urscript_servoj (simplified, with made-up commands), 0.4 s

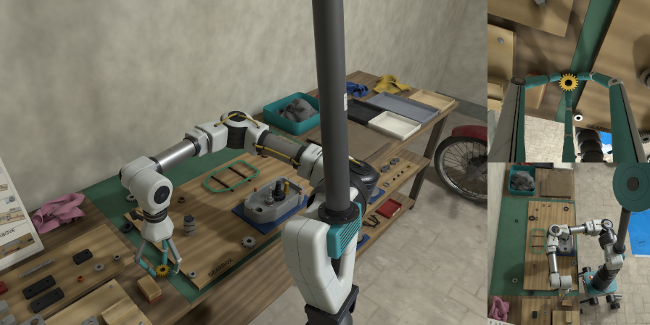R joints 109 1 -91 89 -84 89 21, 453 183 13, 0 1 -100, -39 -92 0, 39, tips 0 -26 200, 22 13 200, -22 12 200. Torso joints 183. Base. Camera -138 632 872, 48 -67 -56, -80 -60 3
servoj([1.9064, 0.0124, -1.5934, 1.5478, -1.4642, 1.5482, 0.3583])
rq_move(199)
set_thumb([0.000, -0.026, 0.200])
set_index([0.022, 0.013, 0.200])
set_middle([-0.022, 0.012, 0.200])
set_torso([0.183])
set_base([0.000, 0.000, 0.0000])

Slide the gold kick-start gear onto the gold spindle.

servoj([1.9053, 0.0130, -1.5937, 1.5486, -1.4647, 1.5466, 0.3583])
rq_move(227)
set_thumb([0.000, -0.006, 0.194])
set_index([-0.004, -0.002, 0.190])
set_middle([0.004, -0.002, 0.190])
set_base([0.000, 0.000, 0.0001])
